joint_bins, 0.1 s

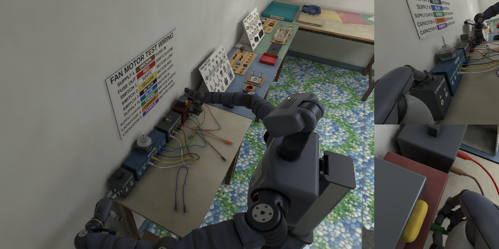R joints 53 57 -62 61 -123 64 -64, 608 -537 41, 39 34 -85, -14 -90 -42, 2, tips 15 35 106, 19 58 109, 7 45 63, -10 43 56, -22 42 51. L joints 64 31 -56 28 132 -85 -75, 639 239 152, -16 -58 -80, -44 76 -47, 96, tips 15 12 123, 21 -106 124, 4 -106 125, -13 -107 122, -28 -104 102. Torso joints 733. Camera 188 613 1166, 25 -67 -70, -93 -36 1

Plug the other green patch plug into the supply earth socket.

128 128 128 128 128 128 128 17 128 128 128 128 131 128 128 128 128 128 128 128 128 128 128 128 128 128 128 128 128 128 255 128 128 128 128 128 128 128 128 128 128 128 128 128 128 128 128
